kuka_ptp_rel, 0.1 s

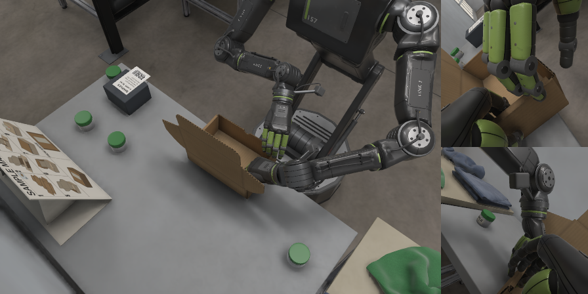R joints 36 13 -68 116 -6 -73 51, 429 99 872, 36 20 -91, 80 44 42, 49, tips 15 15 124, 22 79 125, 4 79 125, -13 79 121, -27 81 109. L joints 65 33 -73 73 102 -66 -61, 523 111 819, 0 -1 -100, 1 100 -1, 6, tips 16 -47 122, 21 -68 125, 4 -68 125, -12 -67 121, -27 -66 109. Torso joints 393. Base. Camera 959 356 1801, -38 -36 -85, -66 75 -2

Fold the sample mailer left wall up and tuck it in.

R: PTP_REL {A1 -0.05, A2 -0.08, A3 -0.04, A4 -0.02, A5 -0.10, A6 -0.04, A7 0.01}
R: GRIP(48.7)
L: GRIP(0.2)
